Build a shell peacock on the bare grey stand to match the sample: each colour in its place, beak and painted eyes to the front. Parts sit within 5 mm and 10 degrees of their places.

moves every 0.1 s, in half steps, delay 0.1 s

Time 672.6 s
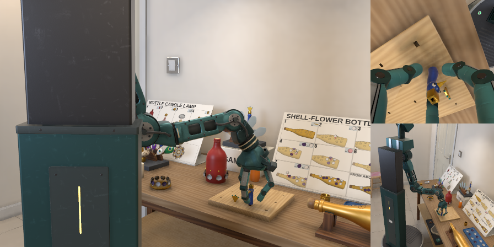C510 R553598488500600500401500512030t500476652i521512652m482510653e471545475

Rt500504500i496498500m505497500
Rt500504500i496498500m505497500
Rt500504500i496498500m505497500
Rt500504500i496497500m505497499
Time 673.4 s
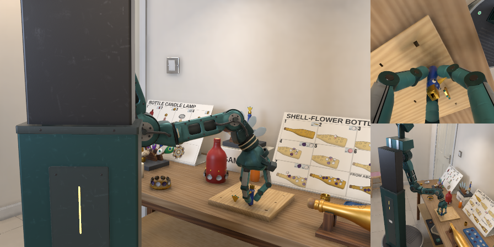C510 R553598488500600500401500512014t500485653i516509653m489507653e471545475

Rt500504497i490494495m509495495
Rt500509495i485491492m515491491
Rt500512493i482490489m519490488
hold
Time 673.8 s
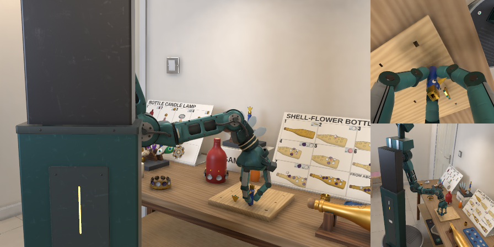C510 R553598488500600500401500512011t500486652i514508652m490506653e471545475

Ri483490490
Rt500511495
hold
R500498500
R500488500
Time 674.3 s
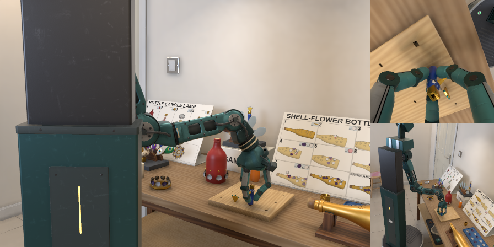C510 R553598488500600500401500512011t500486652i514508652m490506653e471545475

R500476500
R497456505
R490440510
R473436529
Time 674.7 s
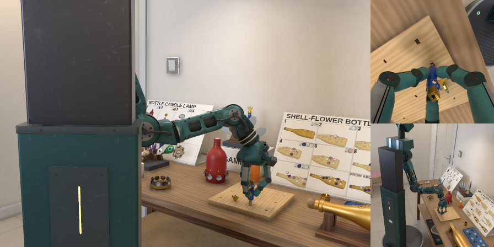C510 R553591489500600500401500512011t500486652i514508652m490506653e472545476

R455442551
R442454567
R435464576499502502500
R430472581
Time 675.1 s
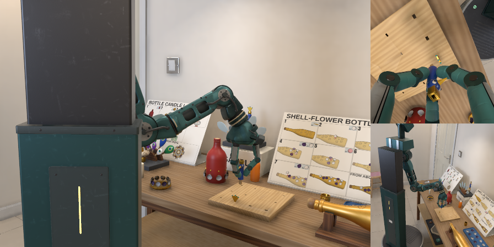C510 R543579501501600500401501512011t500486652i514508652m490506653e467546479

R427480581
R427484581502502501500
R429486582
R429490582
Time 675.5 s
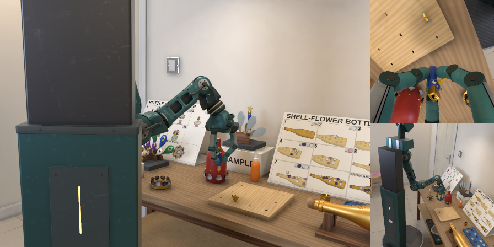C510 R527575518501600500401501513011t500486652i514508652m490506653e463546484

R429490582499500502500
R427492581499502502500
R427492581
R429494582
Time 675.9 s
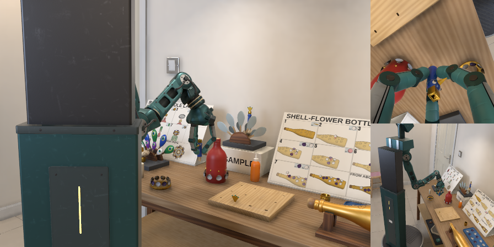C510 R511573537501600499401501514011t500486652i514508652m490506653e460545492

R429494582
R427494581502502501500
R427494581i483491491m518491489
R429494582i483491491m518491489
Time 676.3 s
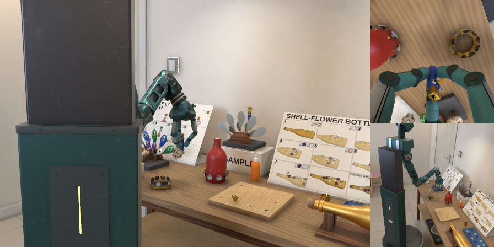C510 R496572555501600500401501515011t500486652i514508652m490506653e457542503

R429494582i483492491m518491489
R429494582t500511494i483492490
R430492585502500501500i483492490
R429492582i483492490m518491488
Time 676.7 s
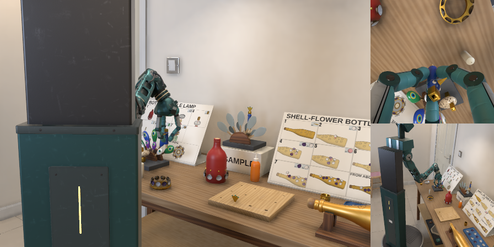C510 R480570573501600500401501515011t500486652i514508652m490506653e452535517

R428494580502502501500i483492491m518491489
R426498579i483492491m518491489
R426502579499502502500i483492491m518491489
R436510570i483492491m518491489
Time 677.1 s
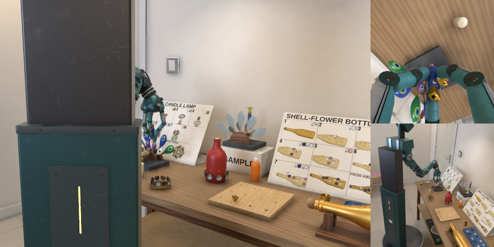C510 R464570591501600500401501517011t500486652i514508652m490506653e445522532

R450518555i483492491m518491489
R471524534i483492491m518491489
R488522514i483492491m518491489
R496514503i483492491m518491489
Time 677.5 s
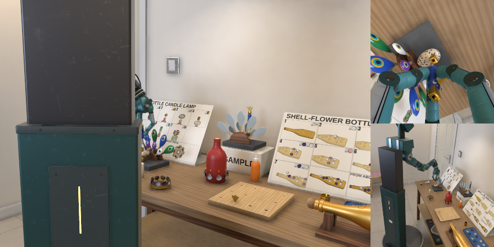C510 R455574602500600499401501517011t500486652i514508652m490506653e441513540

Ri483492491m518491489
Ri483492491m518491489
Ri483492491m518491489
Ri483492491m518491489
R502504496499504502500i483492491m518491489
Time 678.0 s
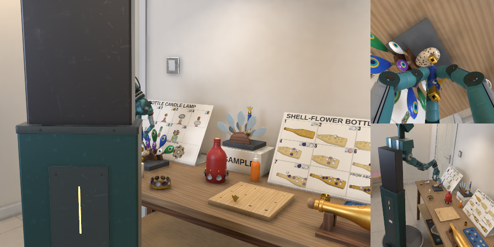C510 R455575602500600500401500517011t500486652i514508652m490506653e441513539

R503508495496508503500i482492491m518491489
R501510494495510502500i482492491m518491489
R500510496496508500500i482492491m518491489
R501510498i482492491m518491489
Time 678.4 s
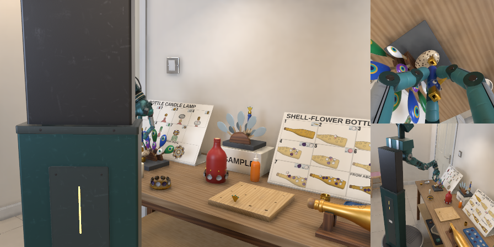C510 R455577601499600497403500523010t500486652i513508653m490506653e442510542

R500510500i482492490m518491489
R500510500i482492490m518491489
R500510500i482492490m518491489
R500512500i482492490m518491489
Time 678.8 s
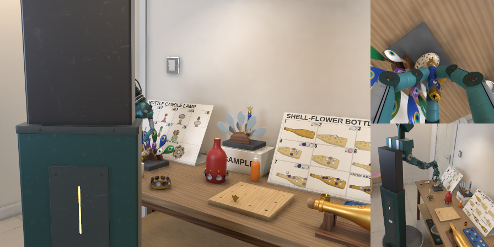C510 R455579601499600496403500523010t500486652i513508653m490506653e442508542

R500512500i482493490m518491489
R500510500i482493490m518491489
R500512500i482493490m518491489
R500510500i482493490m518491489
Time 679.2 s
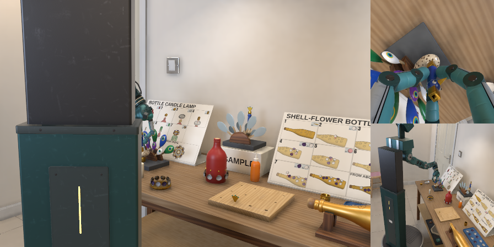C510 R455581601499600496403500523010t500486652i513508653m490506653e442507543

Ri482493490m518491489
Ri482493490m518491489
Ri482493491m518491489
Ri482493491m518491489
Rt500506498i491496496m510495495
Rt500499500i499500500m501500500
Ri501500500m499500500
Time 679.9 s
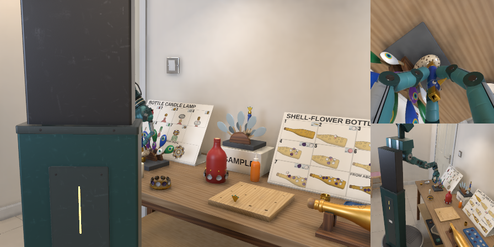C510 R455582601499600497403500523012t500485652i514508653m490506653e442506544

Rt500499500i501501500m499501500
Rt500498499i501501499m499501499
Rt500497499i502501499m498501499
Rt500491500i507504499m489506499
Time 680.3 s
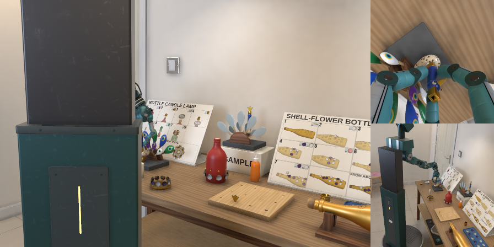C510 R455582601499600496403500523017t500483651i516509652m488507652e442506543

Rt500486501i511506500m485508500
Rt500483501i514508500m484509500
Rt500490500i509505500
Rt500496500i505503500
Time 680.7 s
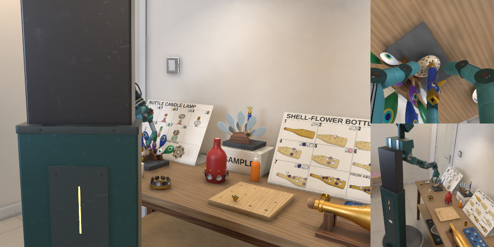C510 R455582601499600496403500523050t500466652i529517652m472516652e442506543

Rt500499500
R500494500
R502482501
R502466501
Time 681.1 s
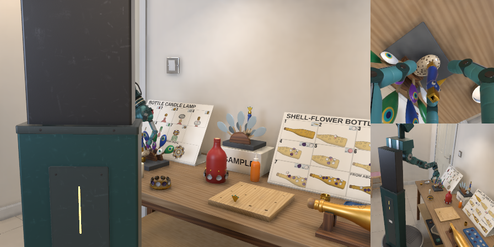C510 R455580601499600497403500523054t500465652i530517652m470518652e442508543

R500446500
R502442496
R505454491
R518472478499498502500t500505500i496497500m504498500
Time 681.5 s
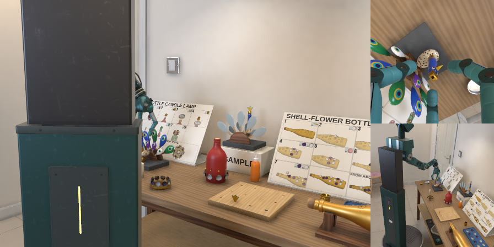C510 R456569600499600497403500523054t500465652i530518652m470518652e442512540

R537492461t500510500i491495500m509495500
R555506443500498500500i493496500m507496500
R570516433503494499500t500503499i495497498m505497498
R574522424503494499500t500501500i499499500m501499500
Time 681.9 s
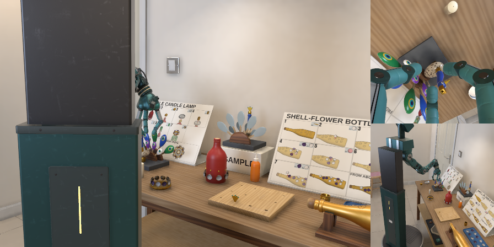C510 R467570589498600498402499521036t500474652i523513652m477513652e448525529

R572522420i499500500m501500500
R566520418498498499500t500506498i494496498m506496498
R565520417496500500500t500501501i499500501m500500501
R566518415t500501500i499499500m501500500
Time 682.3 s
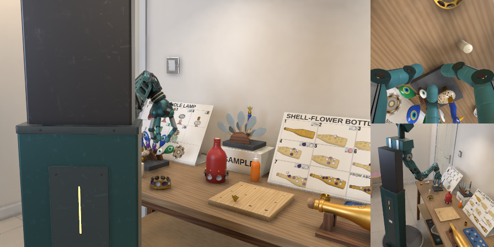C510 R482574571498600497402499519029t500477651i519511651m480511651e454537514

R567516416497498501500t500505499i494496498m506496498
R569516417t500501500i499500500m501500500
R569514417500498500500t500504499i495497498m505497498
R570514419500498500500t500497501i503502502m497502502
